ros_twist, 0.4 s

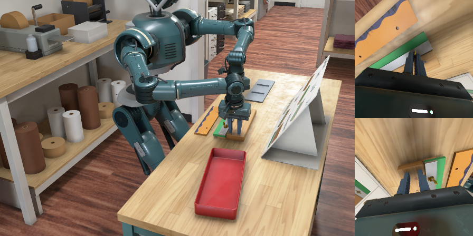R 516 -243 38, -3 21 -98, -99 -16 0, 22. L 441 -71 48, 0 0 -100, 59 81 0, 6. Base. Camera 991 -1452 760, -46 76 -46, 86 50 -3

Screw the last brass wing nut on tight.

right_twist: {linear: {x: 0.000, y: 0.000, z: 0.000}, angular: {x: 0.00, y: 0.00, z: 0.00}}
right_gripper: {position: 0.022}
left_twist: {linear: {x: 0.000, y: 0.000, z: 0.000}, angular: {x: 0.00, y: 0.00, z: 0.00}}
left_gripper: {position: 0.042}
cmd_vel: {linear: {x: 0.000, y: 0.000}, angular: {z: 0.000}}
